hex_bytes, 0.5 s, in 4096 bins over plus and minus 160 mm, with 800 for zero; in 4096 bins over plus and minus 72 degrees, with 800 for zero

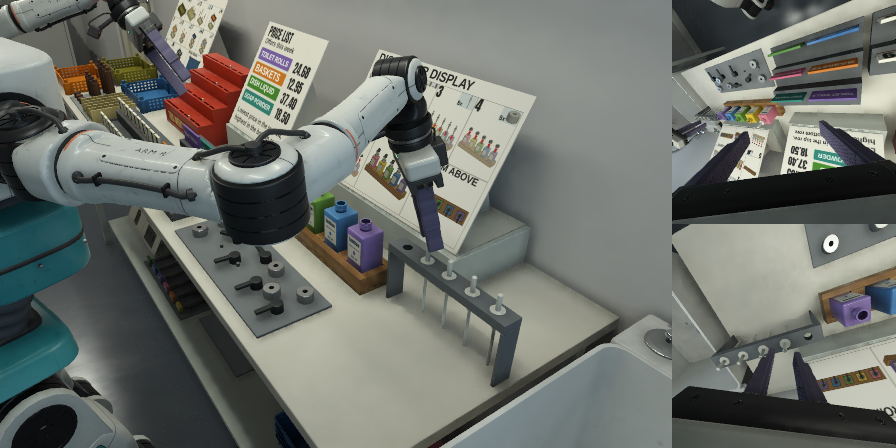R 149 455 729, 26 97 3, -10 0 99, 34. L -356 355 1237, 59 77 -22, -32 48 81, 128. Base. Camera 1445, 0 51 86, 100 0 0

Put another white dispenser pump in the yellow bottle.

8237FF883800800800C6E800800800800800800000800800800
